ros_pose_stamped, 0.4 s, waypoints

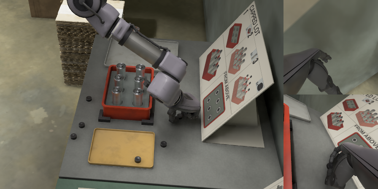R 436 -367 818, 0 -1 -100, 76 65 0, 9, tips 16 28 108, 22 60 110, 5 44 74, -11 40 66, -27 37 60. L 593 425 1036, 0 0 -100, -100 0 0, 96, tips 15 12 123, 26 -105 124, 5 -106 125, -16 -106 122, -40 -102 103. Base. Camera 345 -1256 1751, -3 73 -69, 100 8 4
right_pose: {position: {x: 0.4359, y: -0.3673, z: 0.8178}, orientation: {x: 0.416, y: 0.909, z: -0.002, w: 0.002}}
right_gripper: {position: 0.0090}
right_thumb: {thumb_x: 0.0155, thumb_y: 0.0281, thumb_z: 0.1084}
right_index: {index_x: 0.0221, index_y: 0.0603, index_z: 0.1097}
right_middle: {middle_x: 0.0050, middle_y: 0.0438, middle_z: 0.0739}
right_ring: {ring_x: -0.0113, ring_y: 0.0403, ring_z: 0.0660}
right_little: {little_x: -0.0270, little_y: 0.0372, little_z: 0.0600}
left_pose: {position: {x: 0.5925, y: 0.4247, z: 1.0357}, orientation: {x: -0.707, y: 0.707, z: 0.000, w: 0.000}}
left_gripper: {position: 0.0960}
left_thumb: {thumb_x: 0.0150, thumb_y: 0.0120, thumb_z: 0.1231}
left_index: {index_x: 0.0259, index_y: -0.1054, index_z: 0.1244}
left_middle: {middle_x: 0.0050, middle_y: -0.1062, middle_z: 0.1253}
left_ring: {ring_x: -0.0161, ring_y: -0.1063, ring_z: 0.1217}
left_little: {little_x: -0.0397, little_y: -0.1020, little_z: 0.1032}
base: {forward: 0.0000, left: 0.0000, turn_left: 0.000}

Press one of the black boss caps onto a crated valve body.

right_pose: {position: {x: 0.4356, y: -0.3674, z: 0.8163}, orientation: {x: 0.416, y: 0.909, z: -0.002, w: 0.002}}
right_gripper: {position: 0.0000}
right_thumb: {thumb_x: 0.0165, thumb_y: 0.0340, thumb_z: 0.1062}
right_index: {index_x: 0.0216, index_y: 0.0545, index_z: 0.1069}
right_middle: {middle_x: 0.0050, middle_y: 0.0439, middle_z: 0.0695}
right_ring: {ring_x: -0.0114, ring_y: 0.0403, ring_z: 0.0617}
right_little: {little_x: -0.0270, little_y: 0.0372, little_z: 0.0560}
left_pose: {position: {x: 0.5924, y: 0.4248, z: 1.0356}, orientation: {x: -0.707, y: 0.707, z: 0.000, w: 0.000}}
base: {forward: 0.0001, left: -0.0001, turn_left: 0.000}
